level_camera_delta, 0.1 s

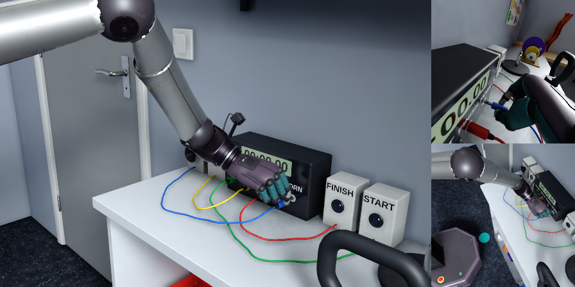R 144 417 852, 47 87 12, 69 -28 -67, 2, tips 16 35 124, 16 58 124, 6 45 64, -10 43 57, -21 42 52. Camera 469, 0 32 95, 100 0 0

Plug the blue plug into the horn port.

R505500505500500500498t501509497i501492497m500500500r500500500l500500500
